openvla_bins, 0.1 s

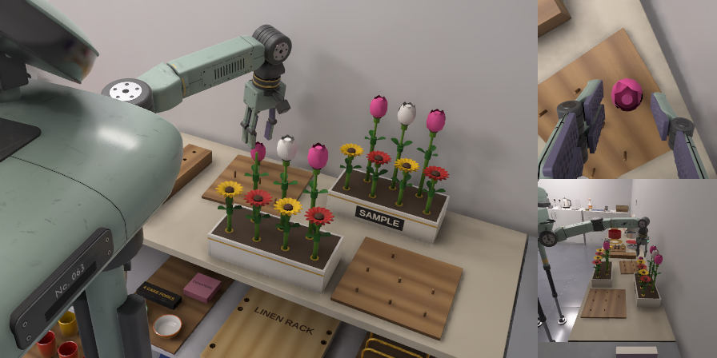R -24 -107 1426, -12 76 63, 81 -30 51, 47. Base. Camera 799, 4 -83 -55

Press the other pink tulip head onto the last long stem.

127 135 133 128 128 128 99 128 128 128
